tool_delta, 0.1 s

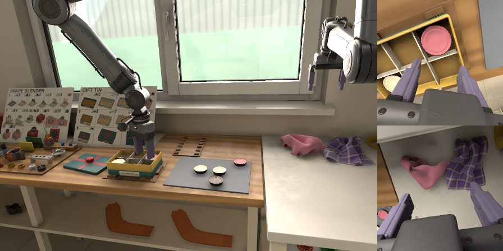R 502 214 972, 4 98 17, 97 0 -23, 94. L -187 404 878, 0 100 0, 72 0 -70, 60. Base. Camera 488, -2 33 94, 100 6 0

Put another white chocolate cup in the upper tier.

R500500500 L538551503500500481500 B500500500
